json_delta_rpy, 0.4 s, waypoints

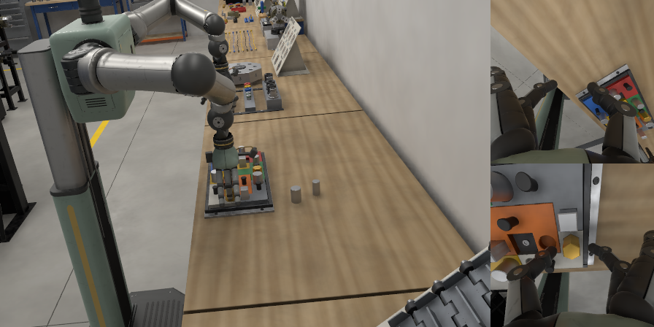R 402 -182 65, 0 0 -100, 0 -100 0, 49, tips 0 -34 144, 23 102 129, 0 33 147, -23 101 131. L 409 316 164, 0 0 -100, 72 -70 0, 48, tips 0 34 145, 23 -101 131, 0 -32 146, -23 -102 129. Base. Camera 444 -1515 772, 1 91 -42, 99 -5 -9

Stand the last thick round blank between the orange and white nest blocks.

{"right": {"position": {"x": 25.5, "y": -0.5, "z": 43.1}, "rotation": {"roll": 0.0, "pitch": 0.0, "yaw": -5.8}, "thumb": {"thumb_x": 0.0, "thumb_y": -0.3, "thumb_z": 0.0}, "index": {"index_x": 0.0, "index_y": 0.3, "index_z": -0.3}, "middle": {"middle_x": 0.0, "middle_y": -0.2, "middle_z": 0.1}, "ring": {"ring_x": 0.0, "ring_y": 2.4, "ring_z": -2.3}}, "left": {"position": {"x": -0.1, "y": -0.1, "z": 0.1}, "thumb": {"thumb_x": 0.0, "thumb_y": -0.1, "thumb_z": 0.1}, "index": {"index_x": 0.0, "index_y": -2.9, "index_z": -2.9}, "middle": {"middle_x": 0.0, "middle_y": 0.1, "middle_z": 0.0}, "ring": {"ring_x": 0.0, "ring_y": -0.1, "ring_z": -0.1}}, "base": {"forward": 0.0, "left": 0.1, "turn_left": 0.0}}
